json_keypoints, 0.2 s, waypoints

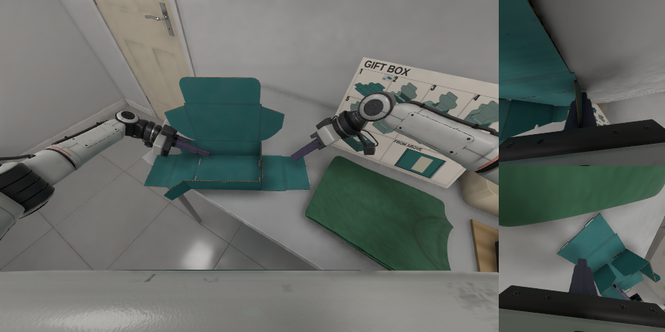R 507 -162 47, 12 50 -86, -60 72 34, 0. L 552 163 19, -2 -87 -50, 100 -2 0, 3. Base. Head 0 54. Camera 142 0 497, 58 0 -81, 0 -100 0
{"right": {"points": [492.1, -221.9, 149.4, 512.7, -168.9, 43.3, 500.6, -154.5, 50.0]}, "left": {"points": [555.0, 266.7, 79.0, 563.7, 162.4, 19.1, 541.0, 163.0, 19.1]}, "base": [0.0, 0.0, 0.000], "head": [0.001, 0.948]}

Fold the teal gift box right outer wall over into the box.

{"right": {"points": [479.2, -242.7, 152.3, 491.1, -204.3, 38.8, 485.3, -186.6, 45.9]}, "left": {"points": [554.0, 266.2, 75.8, 562.8, 162.4, 15.2, 539.9, 162.9, 15.2]}, "base": [0.0, 0.1, 0.000], "head": [-0.001, 0.948]}
